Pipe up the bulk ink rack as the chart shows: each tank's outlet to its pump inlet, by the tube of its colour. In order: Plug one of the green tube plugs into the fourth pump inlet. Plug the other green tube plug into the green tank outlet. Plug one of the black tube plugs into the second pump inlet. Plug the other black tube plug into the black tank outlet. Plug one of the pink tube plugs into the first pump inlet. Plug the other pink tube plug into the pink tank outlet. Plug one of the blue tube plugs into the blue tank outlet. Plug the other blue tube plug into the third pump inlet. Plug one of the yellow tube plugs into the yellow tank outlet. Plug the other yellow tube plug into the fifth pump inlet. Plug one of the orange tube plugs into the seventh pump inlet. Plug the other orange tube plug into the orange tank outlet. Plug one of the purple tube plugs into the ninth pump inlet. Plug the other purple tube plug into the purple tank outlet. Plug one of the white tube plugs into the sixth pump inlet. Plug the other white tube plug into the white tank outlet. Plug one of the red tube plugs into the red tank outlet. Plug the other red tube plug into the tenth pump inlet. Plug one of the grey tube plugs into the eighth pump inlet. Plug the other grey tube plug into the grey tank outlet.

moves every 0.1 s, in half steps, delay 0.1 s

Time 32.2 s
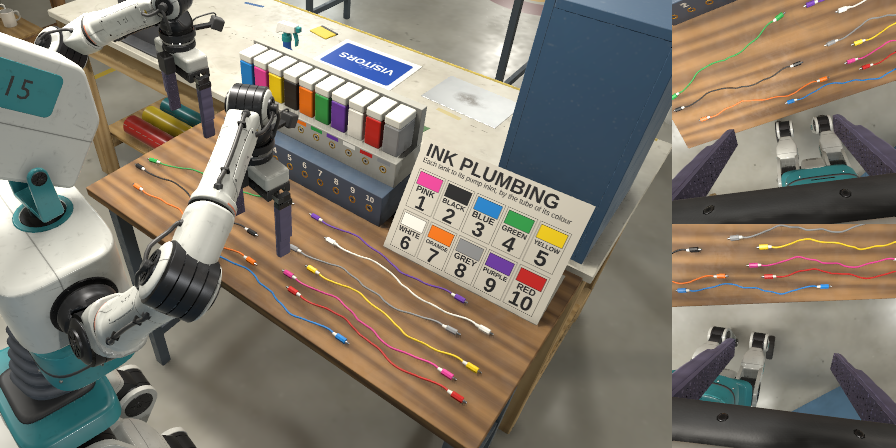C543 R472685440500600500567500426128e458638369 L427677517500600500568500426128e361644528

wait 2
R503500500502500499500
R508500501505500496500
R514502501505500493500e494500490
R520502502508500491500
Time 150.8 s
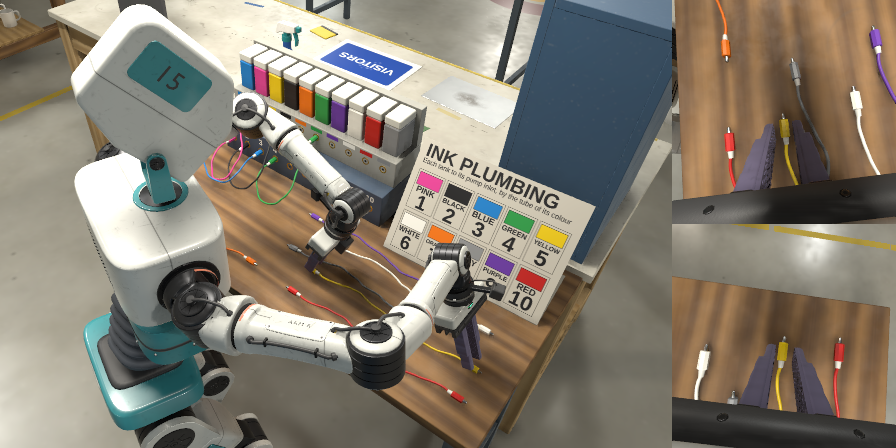C543 R582761423530593477439500421023e524684375 L495760489470593523560500580023e460673518

R503520504 L501520498
R501512503 L498512499
R500504500
hold
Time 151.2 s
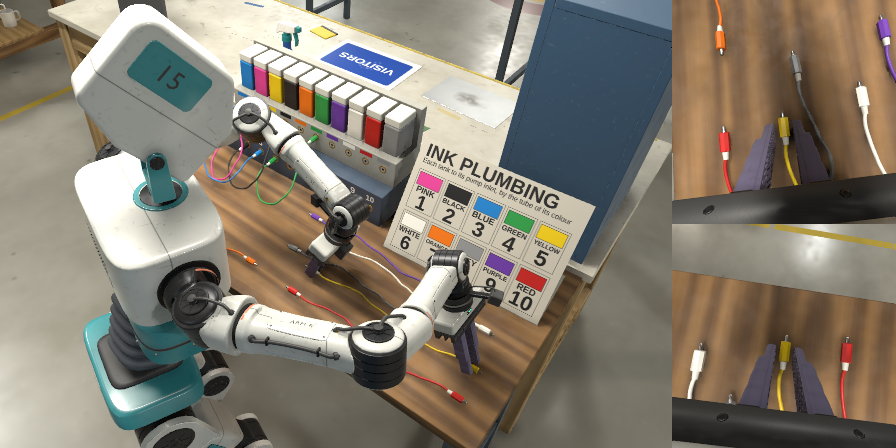C543 R583765423530593477439500421023e524686376 L495764489470593522560501580023e461676519

R500498500500498500500
hold
hold
R500500500500500500477 L500500500500500500476
hold
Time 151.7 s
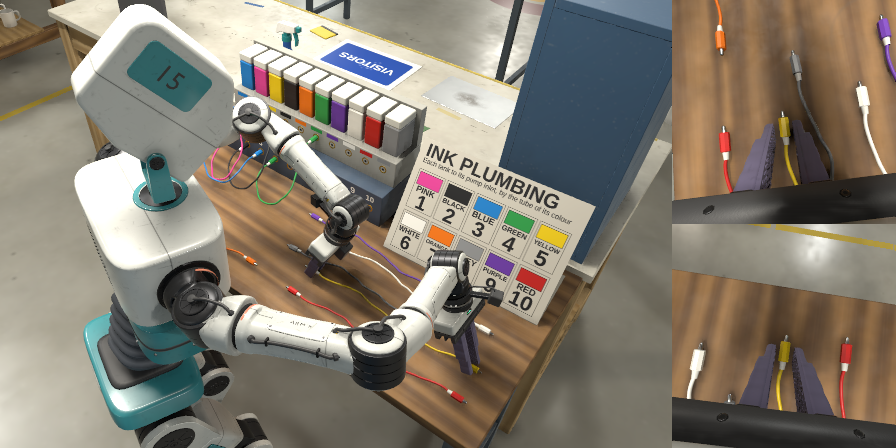C543 R583765423530593477440500420023e524686376 L495764489470593522560500580023e461676519

hold
hold
hold
hold
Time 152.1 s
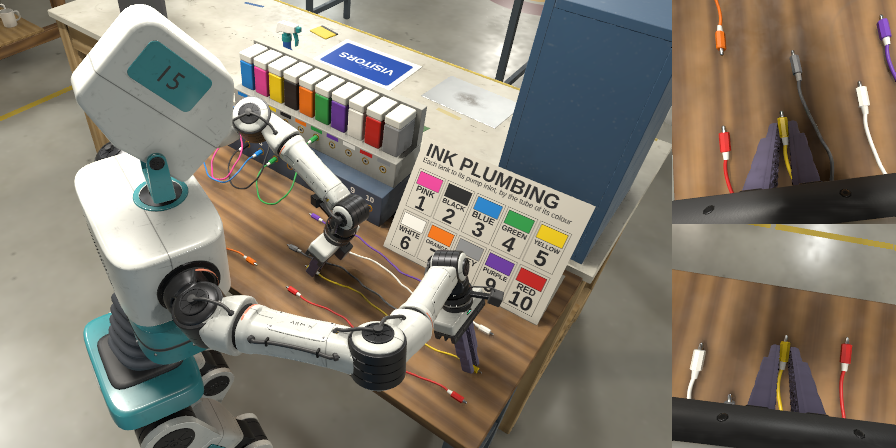C543 R583765423530593477440500420013e524686376 L495764489470593522560500580013e461676519

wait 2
R500490500 L500490500
R500478500 L499478502
R498458504 L500458504500502500500
R493440505500498500500 L499440506500506500500
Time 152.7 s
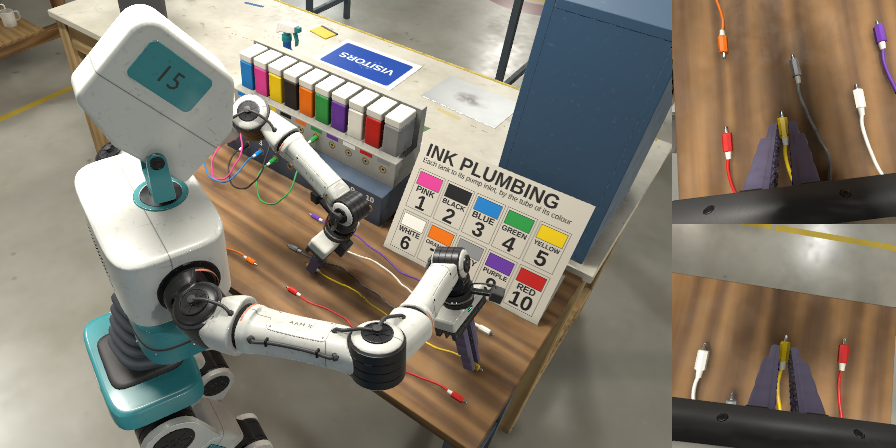C543 R583761423530593478440500420013e524685376 L495761489470593522560500580013e460675520

R488424512500494500500e493468496 L496426512502510501500
R480416517500492500500 L495418515502514501500
R471418522499490502500 L491420522500518500500
R465426525499488502500 L488426528499524502500
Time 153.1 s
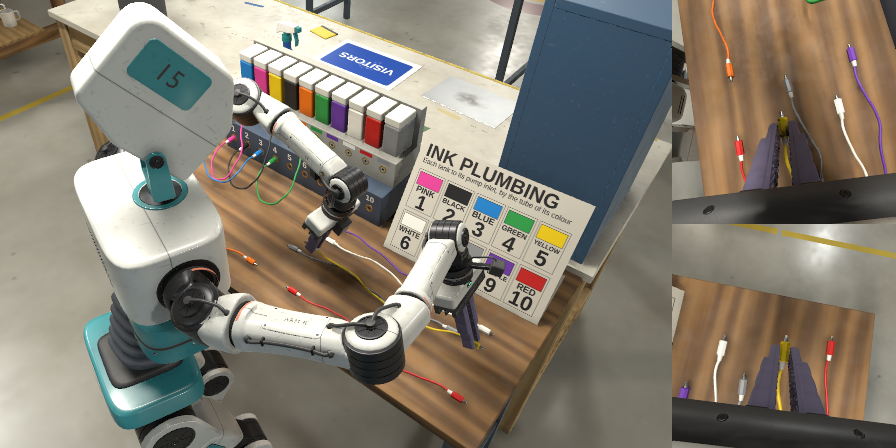C543 R579744426531593479444501417013e522679374 L494744492473593525567500574013e457666521

R458434531500484500500 L489432530499528502500
R453442532500482500500 L488438532502532501500
R452450534500482500500 L488448534502532501500
R450456538499482502500e493474510 L488456534500532500500
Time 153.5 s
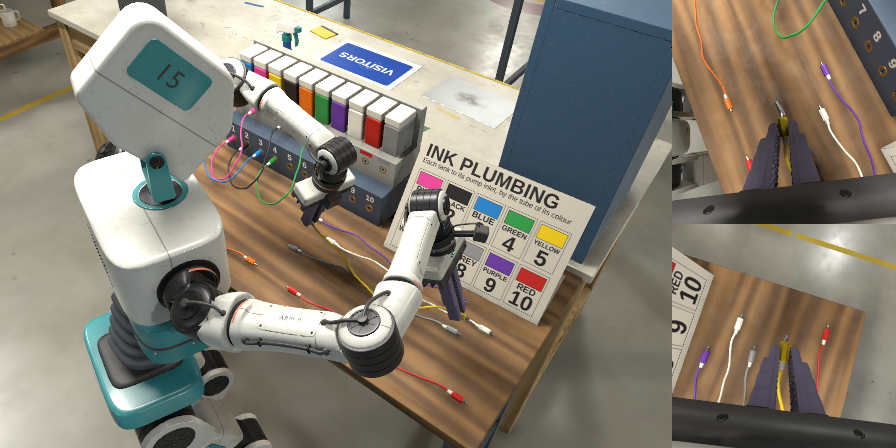C543 R570730433534593484455501411013e521674374 L492729499479593531582500557013e451658527

R450464538499482502500 L488464534500534500500
R453470537500482500500 L487468536502534501500
R453474537500482500500 L488472534501532503500
R454478535499482502500 L488478534499532502500
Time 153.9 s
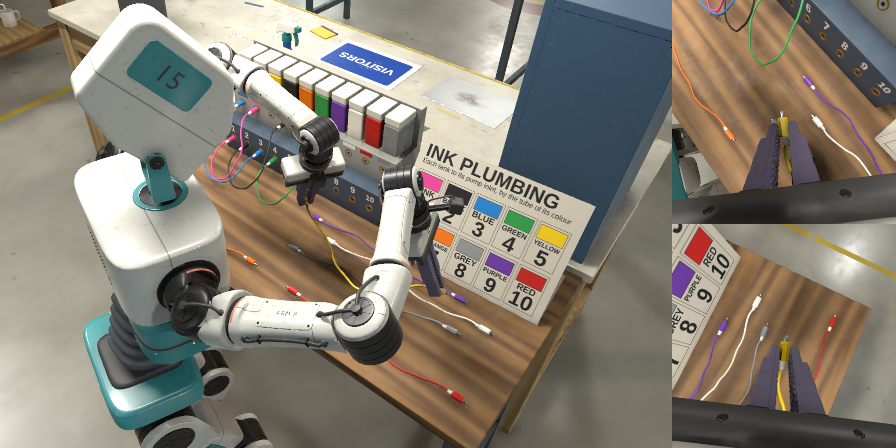C543 R559722441536592488468500405013e519669376 L489721507488593535594500534013e444653534

R452480534499482502500 L488482534500532500500
R451480536500482500500 L485482535500532500500
R453482537502482501500e495480515 L487484536502532501500
R453486537502482501500 L488486534502532501500e463494535
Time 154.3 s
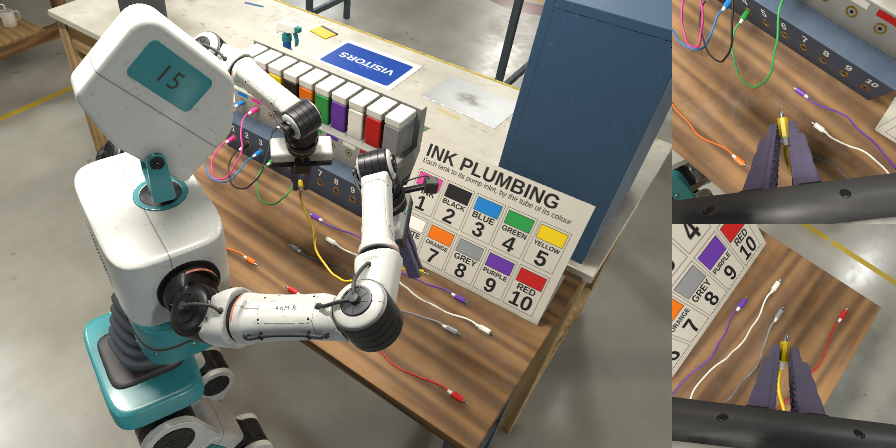C543 R548717449537592493482500402013e519666379 L486717515497593537600500509013e436651542

R453490537500482500500 L488490534500532500500
R453490537499482502500 L487492536500532500500
R452492539499482502500 L487492536499532502500
R452496539500482500500 L489492535500532500500
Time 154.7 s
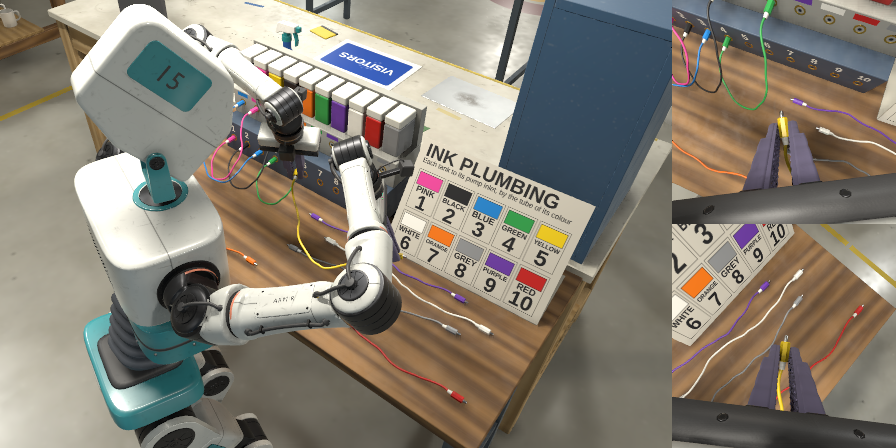C543 R537715458538593498496500400013e518662384 L483715523506593537599500484013e428651551

R453496537500482500500 L489494535502532501500
R453496537502482501500 L488496534502534501500
R453498537502482501500e497484525 L488498534500534500500
R453498537499482502500 L488498534500532500500
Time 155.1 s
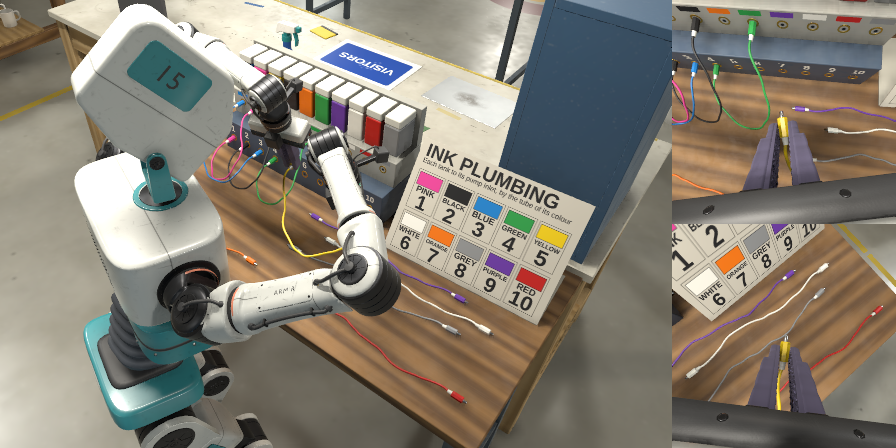C543 R527714466538593504510500400013e518659390 L480714530516593534591500458013e419654560

R459500533499484502500 L487498531500528500500
R466504528502486501500 L489498526499524502500
R471502522502488501500 L493500519499518502500
R479500516500490500500 L495502515500514500500
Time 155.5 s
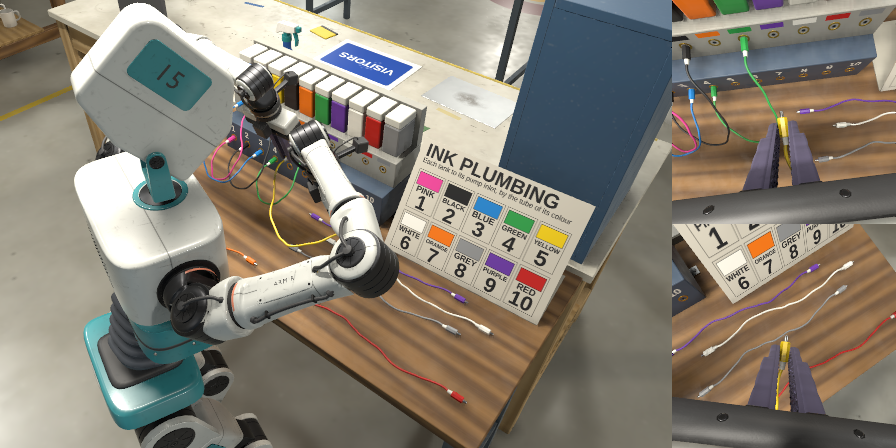C543 R518714473537593508521500402013e518657396 L478713537522593530580500441013e410659568

R486500511500494500500 L496502512501510498500
R493500505 L496500507500506500500
R496500503 L499500502
hold
